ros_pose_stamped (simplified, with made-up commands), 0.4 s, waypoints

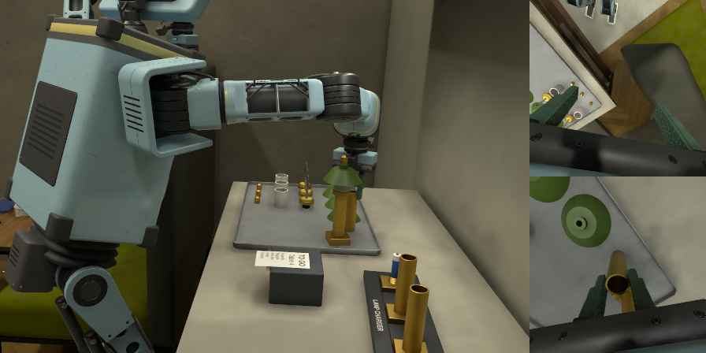R 579 -271 933, 0 0 -100, 38 -92 0, 31. L 353 249 1213, 0 0 -100, 0 100 0, 110. Base. Camera -516 -1195 1382, 62 73 -28, 77 -64 4
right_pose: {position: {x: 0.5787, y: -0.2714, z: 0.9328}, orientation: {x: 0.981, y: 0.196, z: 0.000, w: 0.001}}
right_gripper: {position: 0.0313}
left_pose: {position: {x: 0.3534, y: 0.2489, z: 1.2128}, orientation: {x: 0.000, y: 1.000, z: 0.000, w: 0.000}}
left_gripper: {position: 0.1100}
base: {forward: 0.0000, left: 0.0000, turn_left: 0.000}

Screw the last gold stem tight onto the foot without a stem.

right_pose: {position: {x: 0.5824, y: -0.2702, z: 0.9573}, orientation: {x: 0.981, y: 0.196, z: 0.000, w: 0.000}}
right_gripper: {position: 0.0237}
left_pose: {position: {x: 0.3535, y: 0.2490, z: 1.2125}, orientation: {x: 0.000, y: 1.000, z: 0.000, w: 0.000}}
base: {forward: 0.0000, left: 0.0002, turn_left: 0.000}
